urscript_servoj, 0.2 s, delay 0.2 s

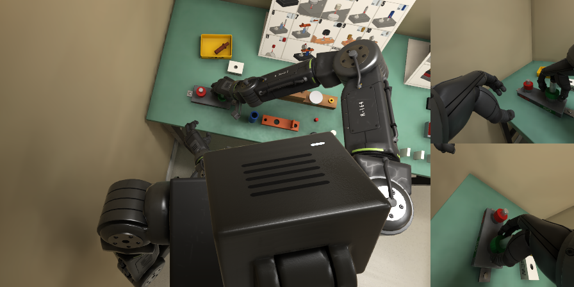R joints 78 14 -132 94 17 -27 82, 432 29 53, 1 -1 -100, 58 81 0, 38, tips 12 13 105, 20 63 105, 5 64 105, -8 34 49, -18 34 44. L joints -35 13 -40 126 -69 -67 111, 298 102 118, 55 -18 -82, -60 -76 -23, 39, tips 12 -13 104, 20 -66 105, 5 -65 105, -9 -34 56, -18 -33 50. Torso joints 905. Base. Camera 119 62 1004, 15 0 -99, -2 -100 0
servoj([1.3643, 0.2487, -2.3012, 1.6393, 0.2890, -0.4762, 1.4298]) # right
rq_move(136) # right
set_thumb([0.012, 0.013, 0.105]) # right
set_index([0.020, 0.063, 0.105]) # right
set_middle([0.005, 0.064, 0.105]) # right
set_ring([-0.008, 0.034, 0.049]) # right
set_little([-0.018, 0.034, 0.044]) # right
servoj([-0.6111, 0.2238, -0.7025, 2.2068, -1.1992, -1.1611, 1.9328]) # left
rq_move(130) # left
set_thumb([0.012, -0.013, 0.104]) # left
set_index([0.020, -0.066, 0.105]) # left
set_middle([0.005, -0.065, 0.105]) # left
set_ring([-0.009, -0.034, 0.056]) # left
set_little([-0.018, -0.033, 0.050]) # left
set_torso([0.905])
set_base([0.000, 0.000, 0.0000])

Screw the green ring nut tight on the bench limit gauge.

servoj([1.4772, 0.0434, -2.5316, 1.2545, -0.0199, 0.4808, 1.2031]) # right
rq_move(138) # right
set_thumb([0.012, 0.013, 0.104]) # right
set_ring([-0.008, 0.034, 0.052]) # right
set_little([-0.017, 0.033, 0.049]) # right
servoj([-0.6117, 0.2237, -0.7027, 2.2088, -1.1990, -1.1618, 1.9313]) # left
set_thumb([0.013, -0.013, 0.104]) # left
set_little([-0.017, -0.033, 0.049]) # left
set_base([0.000, 0.000, -0.0002])
